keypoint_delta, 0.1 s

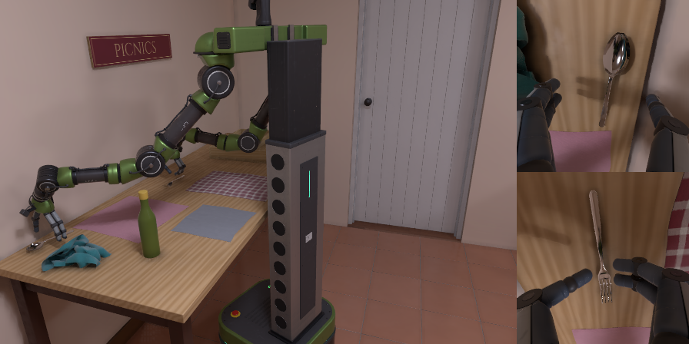R -461 681 1885, 0 100 0, 93 0 -37, 26, tips 0 -22 130, 12 21 131, -12 21 131. L -804 679 1283, 0 100 0, -90 0 44, 123, tips 0 72 146, 12 -68 147, -12 -68 148. Base. Camera 726, -1 34 94, 100 3 0

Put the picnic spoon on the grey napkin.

R500500500505500498496500502t500501500i500500500m500500500 L500500500496500502504500498t500503499i500494499m500495499 B500500500
